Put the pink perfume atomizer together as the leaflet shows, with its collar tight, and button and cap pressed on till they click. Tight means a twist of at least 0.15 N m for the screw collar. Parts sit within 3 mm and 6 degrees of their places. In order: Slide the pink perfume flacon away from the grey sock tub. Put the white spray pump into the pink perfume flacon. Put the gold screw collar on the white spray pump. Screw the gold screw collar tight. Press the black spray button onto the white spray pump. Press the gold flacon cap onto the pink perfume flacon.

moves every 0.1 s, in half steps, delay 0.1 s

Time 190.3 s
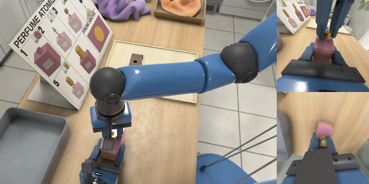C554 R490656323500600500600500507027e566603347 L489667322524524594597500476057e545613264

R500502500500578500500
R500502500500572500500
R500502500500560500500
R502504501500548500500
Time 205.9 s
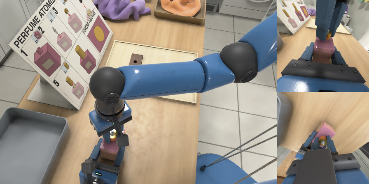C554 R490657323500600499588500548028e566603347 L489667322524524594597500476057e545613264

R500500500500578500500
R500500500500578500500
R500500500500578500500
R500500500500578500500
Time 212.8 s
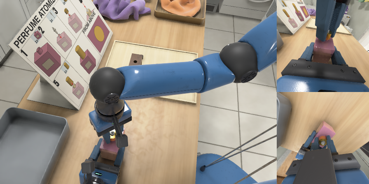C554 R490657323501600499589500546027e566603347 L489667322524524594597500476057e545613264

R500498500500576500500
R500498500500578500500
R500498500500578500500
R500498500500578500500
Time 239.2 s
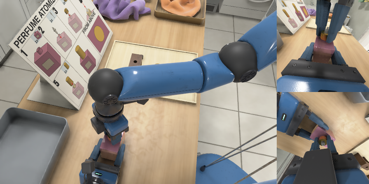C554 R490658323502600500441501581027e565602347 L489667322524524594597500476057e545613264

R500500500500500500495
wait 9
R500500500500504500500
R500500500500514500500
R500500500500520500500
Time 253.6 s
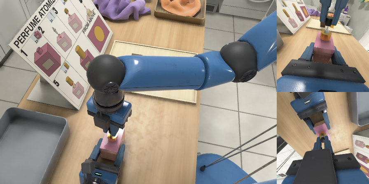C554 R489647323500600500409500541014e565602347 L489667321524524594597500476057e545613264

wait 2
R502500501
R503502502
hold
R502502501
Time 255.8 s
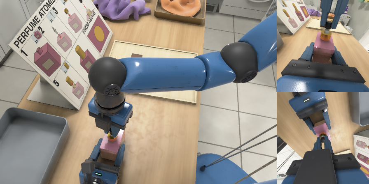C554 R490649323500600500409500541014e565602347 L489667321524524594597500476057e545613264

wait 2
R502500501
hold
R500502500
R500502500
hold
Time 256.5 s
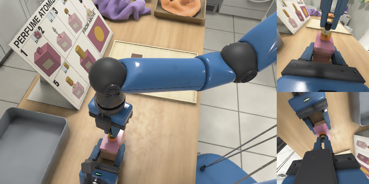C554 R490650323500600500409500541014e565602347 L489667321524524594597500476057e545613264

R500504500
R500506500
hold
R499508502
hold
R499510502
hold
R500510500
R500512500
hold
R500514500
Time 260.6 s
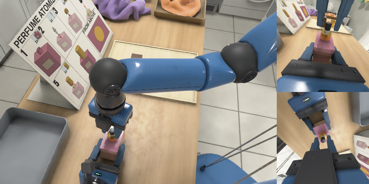C554 R490650323500600500409500541029e566603347 L489667321524524594597500476057e545613264

R502496508500500500503
R503494511500500500506
R503492518
R504490525500500500511
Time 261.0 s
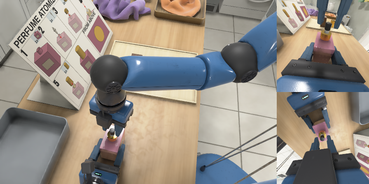C554 R490649325500600500409499541029e566603348 L489667321524524594597500476057e545613264

R510492534
R515494541
R520500549500498500500
R524502554500496500504
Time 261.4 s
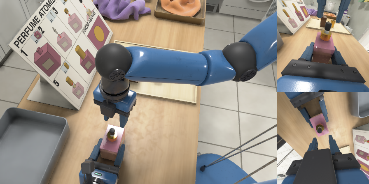C554 R493647334499600500409499541040e570608353 L489667321524524594597500476057e545613264

R535506558501494498500
R543512565501490498500
R547516570500486500500
R548518572500484500504
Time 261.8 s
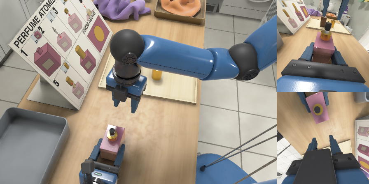C554 R500649345500600500407500536044e576613358 L489667321524524594597500476057e545613264

R551520574501484498500
R553524575501484498500
R552524577500486500500
R548524577500488500505
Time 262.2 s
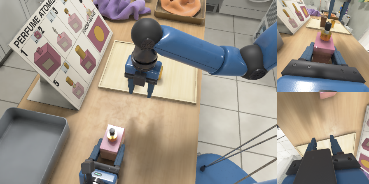C554 R511653362500600500403500524048e587619365 L489667321524524594597500476057e545613264

R540522575501492498500
R533518570501496498500
R528512563
R525508556502500501504
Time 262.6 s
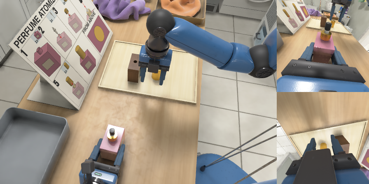C554 R521658379500600499402500518053e596623370 L489667321524524594597500476057e545613264

R520506549
R514504543
R509504536
R504504528
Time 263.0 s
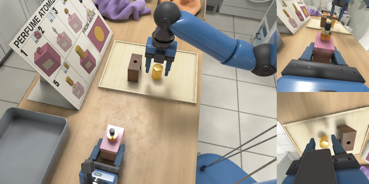C554 R525660390499600500402500518057e600624372 L489667321524524594597500476057e545613264

R504502521
R503500515
R503500511
R502500508
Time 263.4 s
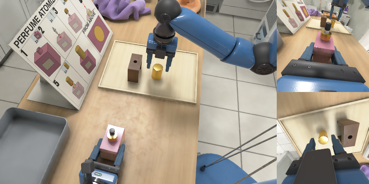C554 R526660395500600500402500518057e600624374 L489667321524524594597500476057e545613264

hold
hold
R500498500
hold
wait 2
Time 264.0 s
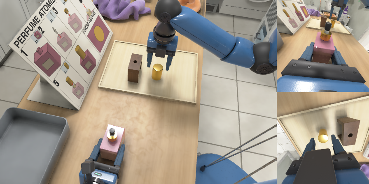C554 R526660396500600500402500518057e600624374 L489667321524524594597500476057e545613264

R500504500
R500508500500500500497
R500514500
R500518500
R503520499501498498500
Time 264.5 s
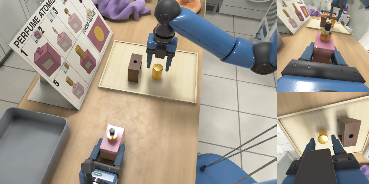C554 R526662396500600500402500518057e600624374 L489667321524524594597500476057e545613264

R503520499501498498494
R501514498500500500500
R501508498
R500504500
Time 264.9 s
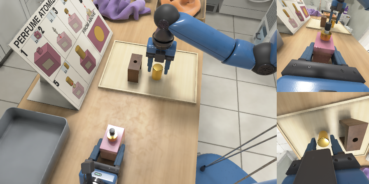C554 R527666396501600500401501517050e601624373 L489667321524524594597500476057e545613264

hold
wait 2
R500498500500500500460
R500498500500500500460
R500500500500500500460
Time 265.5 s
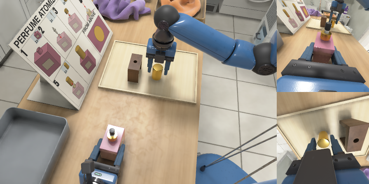C554 R527667396501600500401500517050e601624373 L489667321524524594597500476057e545613264

R500500500500500500460
R500500500500500500490
R500500500500500500490
R500500500500500500490
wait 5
R501498498
R500494496
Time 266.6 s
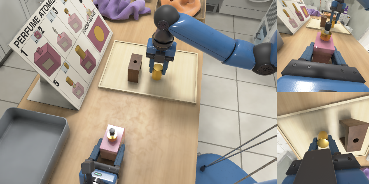C554 R527666396501600500401500517037e601624373 L489667321524524594597500476057e545613264

R499490495
R498486492
R497482489
R496480484
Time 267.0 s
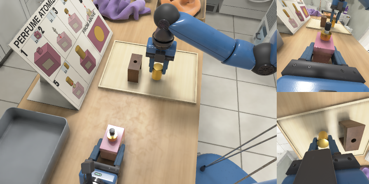C554 R526664394501600500401500517037e601624373 L489667321524524594597500476057e545613264

R493482477
R487486467
R481488458
R478490447
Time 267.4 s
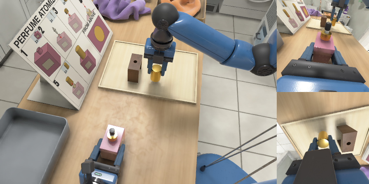C554 R524661388501600501401500517037e599624372 L489667321524524594597500476057e545613264

R474492438
R469488431
R464482428
R459476427498504499500
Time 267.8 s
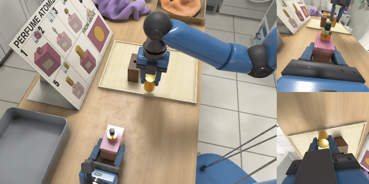C554 R516658372501600501401501517037e592622368 L489667321524524594597500476057e545613264

R454468429499508502500
R446462431499512502500
R441460435500514500500
R440460437500516500500
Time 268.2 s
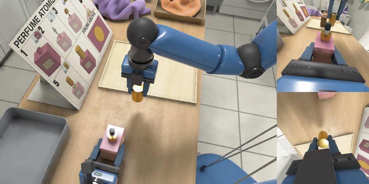C554 R504650357501600501403501525037e580615362 L489667321524524594597500476057e545613264

R442462438499518502500
R445462440499514502500
R451464441499510502500
R462472443499508502500
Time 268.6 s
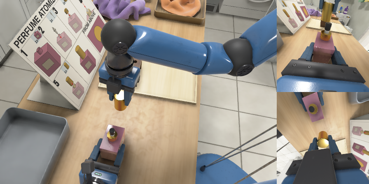C554 R492642343500600501407500536037e567606356 L489667321524524594597500476057e545613264

R473482447
R487488451
R497490454
R503492460
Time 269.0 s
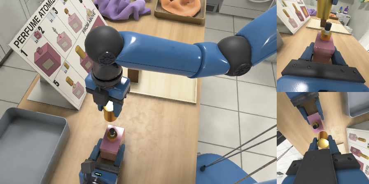C554 R488639333500600500407500538037e563602352 L489667321524524594597500476057e545613264

R507494465
R507496472
R506496478
R505498484
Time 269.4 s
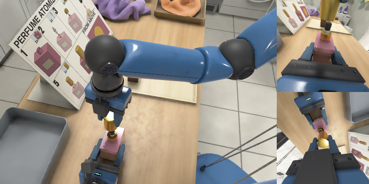C554 R489638325500600500407500538037e563600347 L489667321524524594597500476057e545613264

R503498488
R502498492
R502500497
R501500498
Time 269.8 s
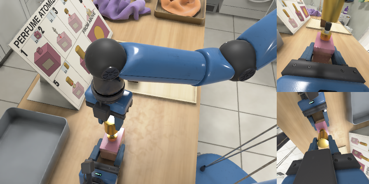C554 R490638323500600500407500538037e563600346 L489667321524524594597500476057e545613264

hold
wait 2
R500502500
R501506498
R501510498
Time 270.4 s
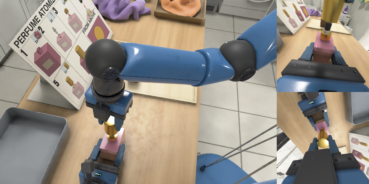C554 R490638323500600500407500538037e563600346 L489667321524524594597500476057e545613264

R501514498
R500518500
R500518500
R500514500
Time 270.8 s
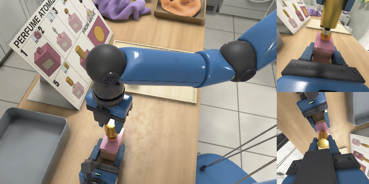C554 R490641323500600500407500538037e564601346 L489667321524524594597500476057e545613264

R500512500
R500510500
R500506500
hold
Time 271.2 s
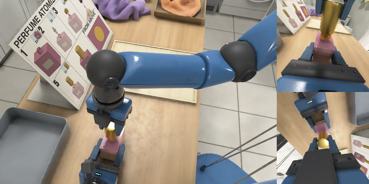C554 R490644323500600500407500538037e564601347 L489667321524524594597500476057e545613264

R502500501
hold
hold
hold
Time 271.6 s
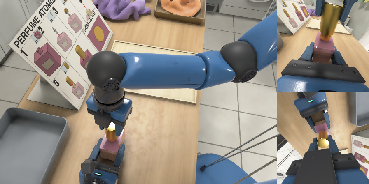C554 R490645323500600500407500538037e565602347 L489667321524524594597500476057e545613264

hold
R498500499
hold
R501502498
R502502501
R502504501
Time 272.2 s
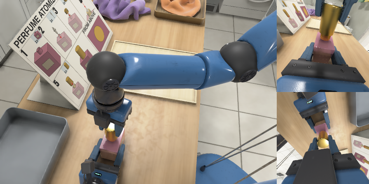C554 R490645323500600500407500538037e564601347 L489667321524524594597500476057e545613264

hold
R500504500
R500504500
R500504500
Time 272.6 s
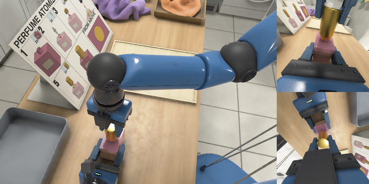C554 R490646323500600500407500538037e565602347 L489667321524524594597500476057e545613264

hold
R501504498
hold
hold
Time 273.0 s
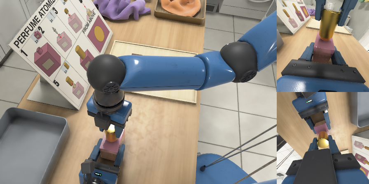C554 R490647323500600500407500538037e565602347 L489667321524524594597500476057e545613264

hold
R500500500
R500502500
R500502500
R500504500
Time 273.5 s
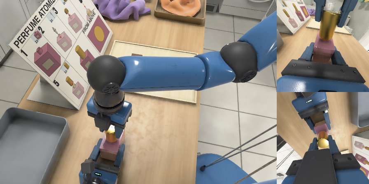C554 R490648323500600500407500538037e565602347 L489667321524524594597500476057e545613264

R499504502
R500504500
R500502500
R501502498
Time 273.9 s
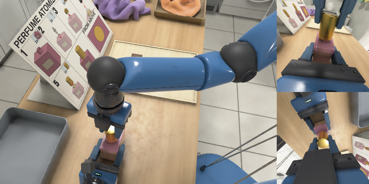C554 R489649323500600500407500538037e565602347 L489667321524524594597500476057e545613264

hold
R500502500
hold
R500502500
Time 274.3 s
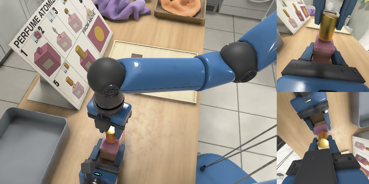C554 R489649323500600500407500538037e565602347 L489667321524524594597500476057e545613264

hold
R501502498
hold
R501502498
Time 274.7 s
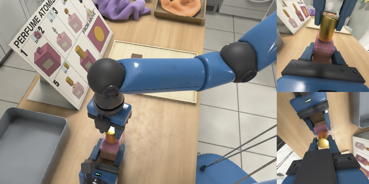C554 R490650323500600500407500538037e565602347 L489667321524524594597500476057e545613264

R500502500
R500502500
hold
R500502500
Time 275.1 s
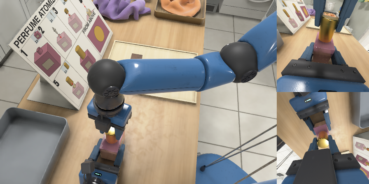C554 R490650323500600500407500538037e565602347 L489667321524524594597500476057e545613264

hold
R500502500
hold
R500504500
hold
R500506500
hold
hold
R501508498
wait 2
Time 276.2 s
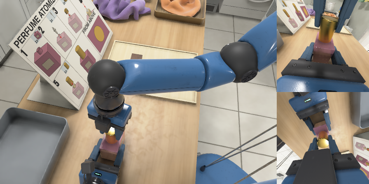C554 R490650323500600500407500538037e565602347 L489667321524524594597500476057e545613264

R500510500
hold
R500510500
R500510500
R500512500
hold
R501512498
R501514498
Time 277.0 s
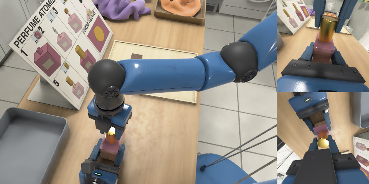C554 R490651323500600500407500538037e565602347 L489667321523524594597500476057e545613264

R499516497
hold
R501518498
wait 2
R501516498
R498514499
R499510497
R499508497
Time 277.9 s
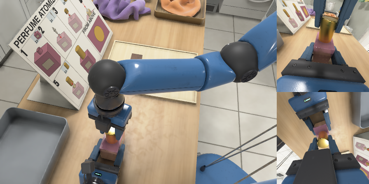C554 R490651323500600500407500538037e565602347 L489667321523524594597500476057e545613264

R499504497
R499502497
R501498498
R501496498
hold
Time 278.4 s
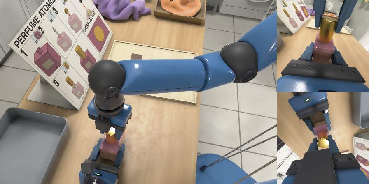C554 R490651323500600500407500538037e565602347 L489667321524524594597500476057e545613264

R501494498
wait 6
R501494498
hold
L502500501
hold
R501496498
R501498498
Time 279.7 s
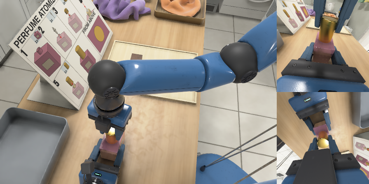C554 R490651323500600501407500538037e565602347 L489666321524523594597500476057e545613264

R501500498498500499534
hold
hold
hold
hold
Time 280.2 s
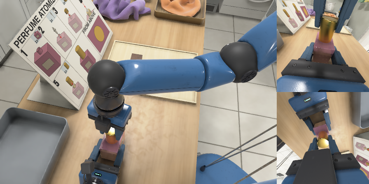C554 R490650322500600500407500538048e565602347 L489667321524524594597500476057e545613264

R502500501500500500500
hold
hold
hold
hold
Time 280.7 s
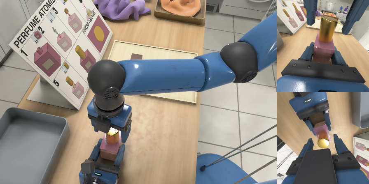C554 R490650322500600500407500538071e565602347 L489667321524524594597500476057e545613264

L502500501500500500533
hold
hold
L500498500
hold
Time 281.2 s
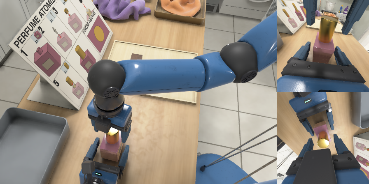C554 R490650323500600500407500538071e565602347 L489667321524524594597500476088e545613264

R500500500
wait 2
R501498505
R501496510500500500506 L499498495
R504496514 L497496489
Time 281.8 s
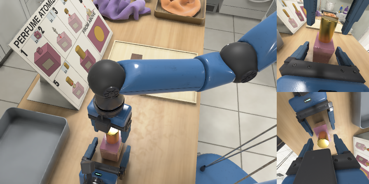C554 R490650323500600500407500538071e565602347 L489667321524524594597500476090e545613264

R503494518500500500514 L497492485
R505490526 L496486479
R506486536500500500509 L496482472500500500504
R510486546 L493480468
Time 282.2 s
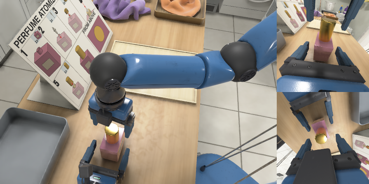C554 R491649328500600500407500538092e567604350 L488664317524524594597500476090e546614262

R512488551 L492478467
R513490557 L491474464
R513492557 L492470463
R515494558 L495468465
